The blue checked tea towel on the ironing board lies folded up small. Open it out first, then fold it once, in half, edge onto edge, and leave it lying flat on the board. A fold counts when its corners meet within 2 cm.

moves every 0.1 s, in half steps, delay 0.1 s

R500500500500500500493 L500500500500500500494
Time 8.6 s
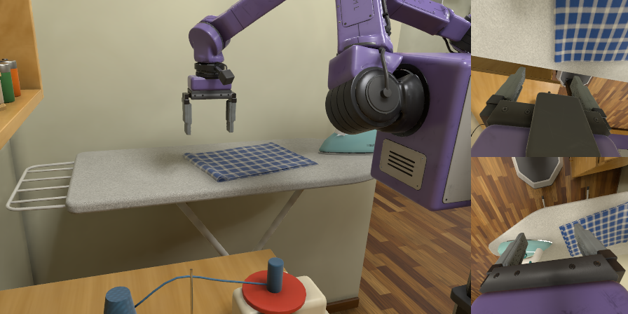C519 R581537494500600500405500469094e660504516 L489564477500600500595500531094e557468448

R509504508500506500500 L523506517500498500500
R522510521500516500490 L555518544499496502493
R532516533500524500500 L588530570497492503500e544506506
R542520541500530500492 L609536585496490505494e540502500
R545520546500532500500 L618538590499490504500e525496492
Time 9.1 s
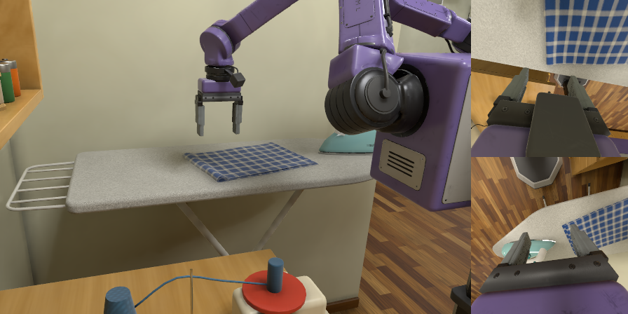C519 R585539498500600500402500479072e664506517 L499567485498600499594502534075e562469450

R545520543500534500493 L616538592499490504494e514496493
R543520542500534500500 L616538592500490503500e506500500
R543522542500534500493 L618538593500490503494e499504507
R543520545500532500500 L619538594500490503500e494510516
R545522546500532500492 L619538594499490504493e491516526
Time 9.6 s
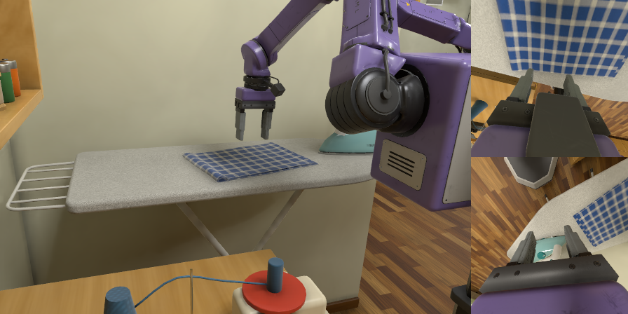C519 R592543505500600500400500498058e672509519 L519574500496600497592505540063e564469449

R545520546500532500500 L619540594499490504500e489522535
R543522545501534498493 L618538593500490503494e489528543
R543520545501534498500 L618540593500490503500e490536549
R545522543498534499500 L618538593500488503500e490542555
R535516536500526500500 L598532576e491540548
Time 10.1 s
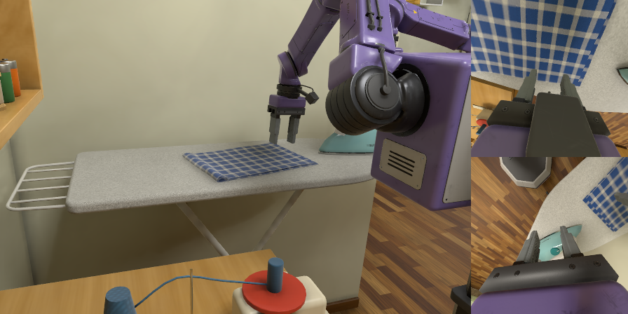C519 R601547514500600500402500520043e681513520 L541581517493600496589508546050e563473456

R525510524500518500500 L565520550
hold
hold
R498500499
hold
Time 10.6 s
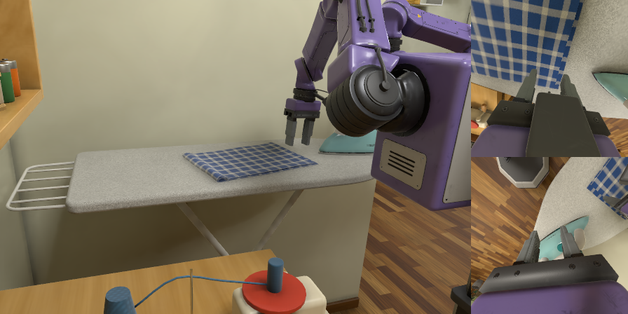C519 R605548518500600500404500530043e686515520 L552585525492600496587509549050e562478462

hold
hold
L513520498e491506508
L525540495e484514515
L528558495e478522523
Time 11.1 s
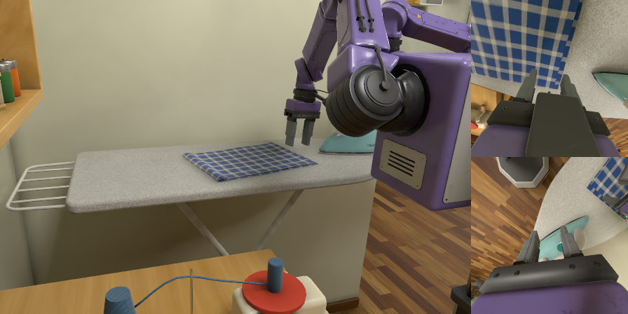C519 R605549518500600500404500530043e686515520 L552586525493600496587508548050e562478462

L521560497e482526524
L511544499e489520519
L506526500e495512512
Le499504504
hold
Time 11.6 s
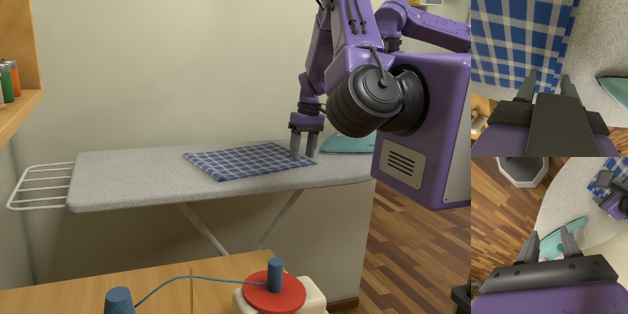C519 R604549518500600500404500530043e686515520 L556595525493600496587508549050e559482466

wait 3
L498502499
L498504499499498502500
L498508499
L500508500
L500510500
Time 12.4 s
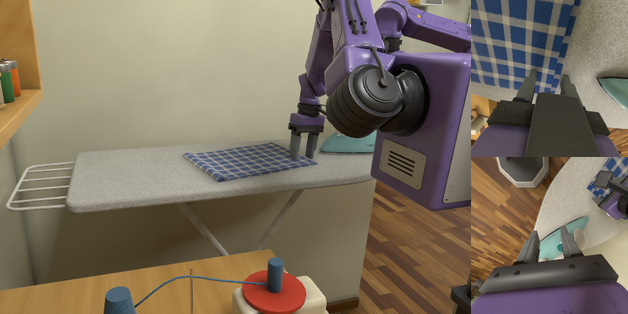C519 R605549518500600500404500530043e686515520 L555595525492600496587509549050e559482466

L500510500
hold
hold
hold
L498510499500500500490
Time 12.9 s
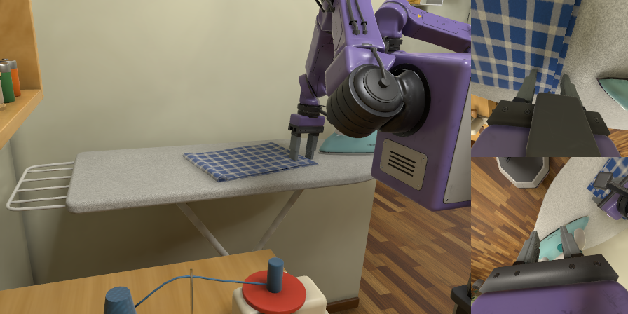C519 R605548518500600500404500530043e686515520 L555596525492600496587509549049e559483467

L497508497
L495508496499500502480
L493506496
L493506496499498502490
L491506495
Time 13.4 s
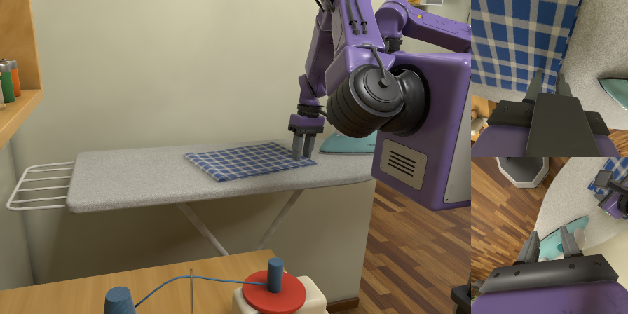C519 R605549518500600500405500530043e686515520 L555596525492600496587509549030e559482467

L490508494500498500490
L491508492500500500490
L490510494500500500493
L490508494498500499493
hold
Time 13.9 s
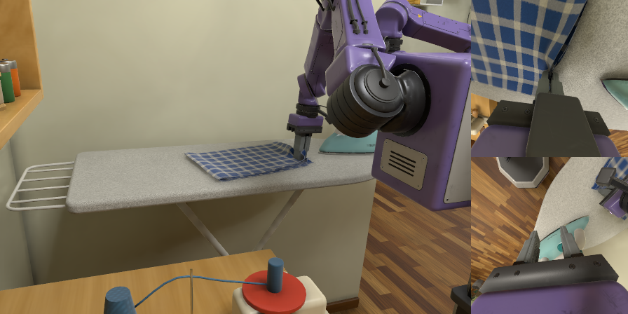C519 R605548518500600500404500530043e686515520 L554595524492600496586509550007e559482466

L494508498
hold
L496508499500498500500
hold
hold
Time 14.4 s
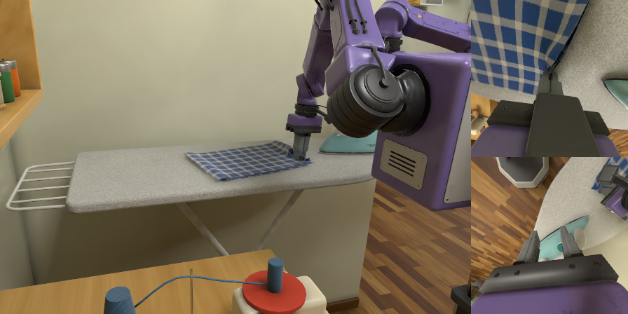C519 R605549518500600500404500530043e686515520 L553595523493600496586509550006e558482466

hold
L505496491499504502500
L517486483499510502500
L534484469499522502500
L554486459500532500500
L567492449500532500500e512472471
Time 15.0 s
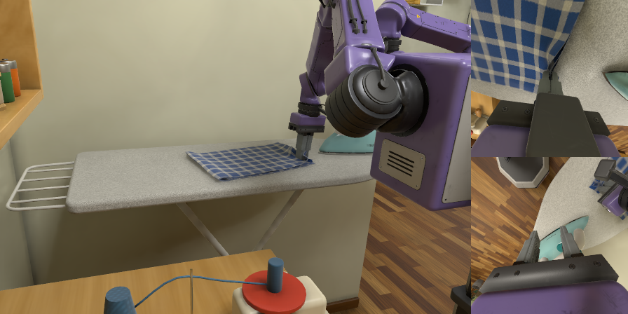C519 R604549518500600500404500530043e686515520 L556594521492600496589509545005e560480464

L577496447500528500500e509476474
L582498447e505480475
L583500450498510499495e506484481
L564500462498504499500e502490488
L539498476e500494494
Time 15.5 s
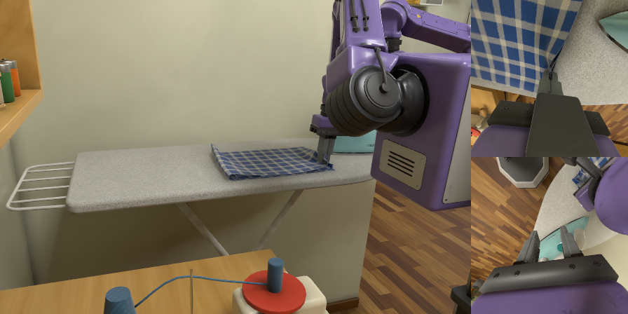C519 R604549518500600500404500530043e686515520 L570593511491600497595509531004e562475459

hold
L505500497
hold
hold
hold
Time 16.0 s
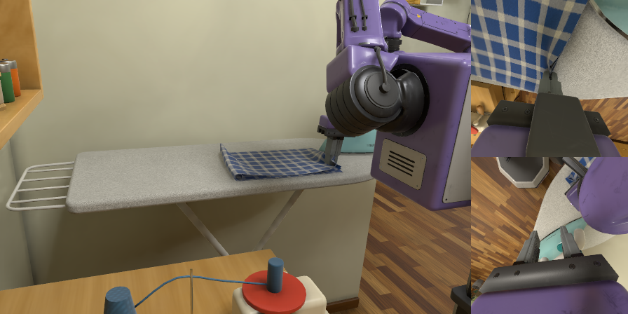C519 R604549518500600500404500530043e686515520 L574593509492600497595509531004e562475458

hold
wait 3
L503496500500500500513
L504490501500500500529
L504482501
L504476501500500500509
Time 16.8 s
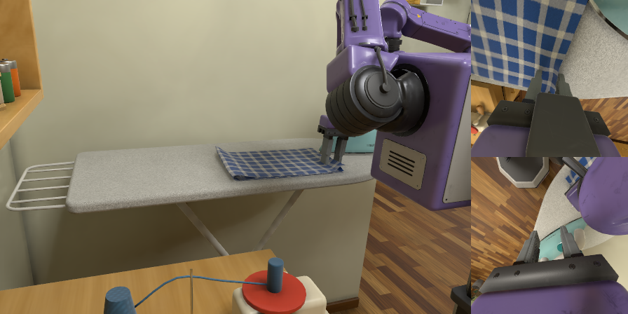C519 R605549518500600500404500530043e686515520 L574593509491600497595509531033e562475458

L504470501
L503466503500498500500
L499464504500488500500
L494466510503476500500
L485468521503464500500
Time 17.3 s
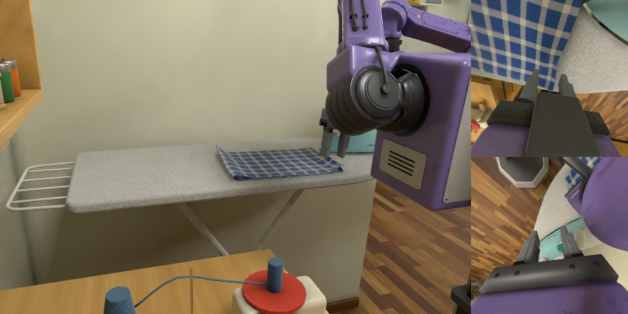C519 R605549518500600500404500530043e686515520 L575587510492600497594509532042e562472455

L476472532503454500500
L470478538501450498500
L468482544503446497500
L469486542503446497500
L471488541504446498500
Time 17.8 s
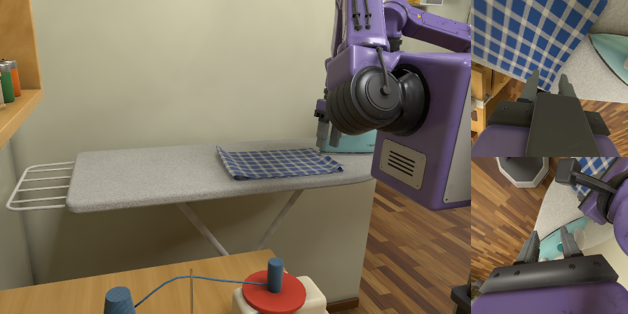C519 R605549518500600500404500530043e686515520 L571582515493600496582508557042e562472455

L472490539504446498500e484512515
L473492538504448498500e479514516
L472494536504448498500e479516519
L473498538503446500500e492516519
L473502538503446500500e500518521
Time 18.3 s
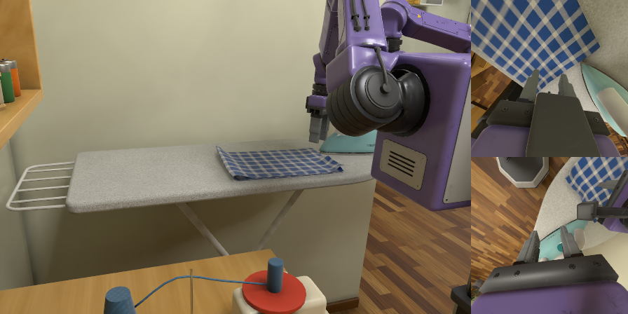C519 R605549518500600500404500530043e686515520 L565580523496600497557505582042e560474458

L475504539503446500500e505520525
L476508540504446498500
L475510539504446498500e495522525
L476514537504448498500e485524524
L476514537504448498500e485526524
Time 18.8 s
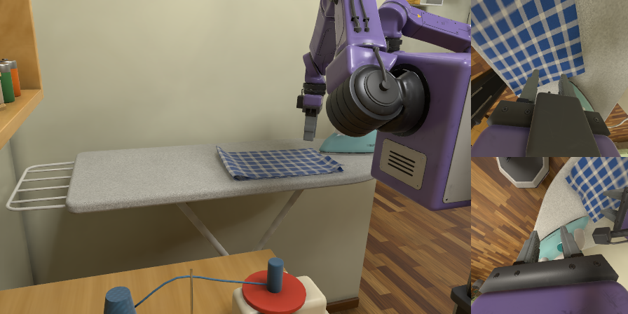C519 R605549518500600500404500530043e686515520 L560581531498600497522503598042e559479463

L478516539504448498500e492526525
L478514539504446498500e499528526
L478516539504446498500e496528526
L479514537503448500500e486528522
L484510525503462500500e483520517
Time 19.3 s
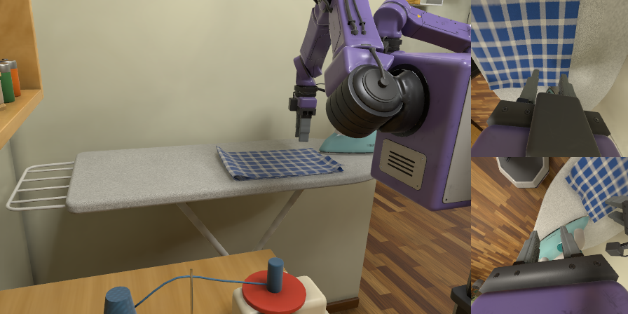C519 R605549518500600500404500530043e686515520 L556584537500600499490501600042e558483467

L490506515
hold
hold
hold
hold
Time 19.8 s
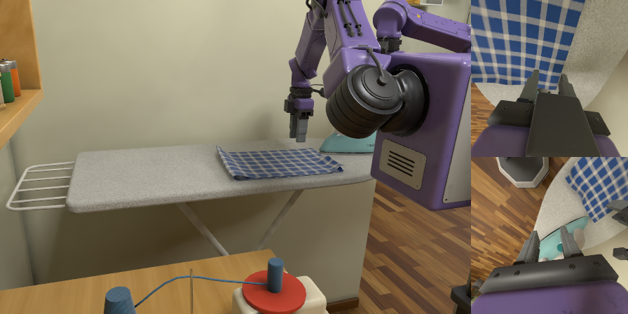C519 R604549518500600500404500530043e686515520 L554585541500600500474500597042e556486469

L502518501
L502538504
L503554505
L505558507
L503544505
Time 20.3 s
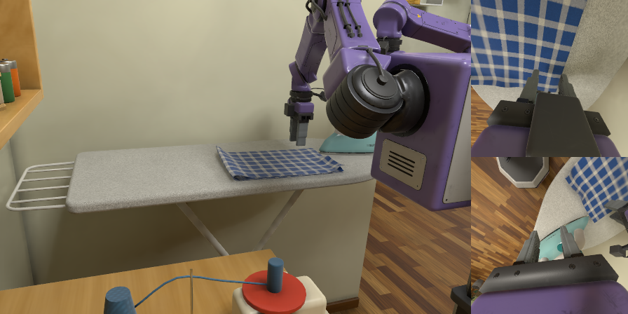C519 R605549518500600500404500530043e686515520 L554589541500600500474500597042e556488471

hold
hold
hold
hold
hold
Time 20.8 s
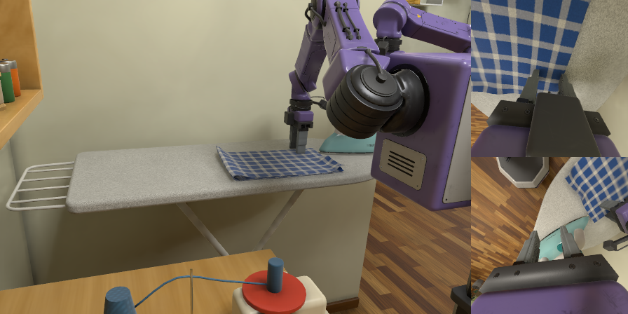C519 R605549518500600500404500530043e686515520 L555595542500600500474500597042e556491473

hold
L500502500
L501506498
L501508498
L500510500
L500510500500498500500
hold
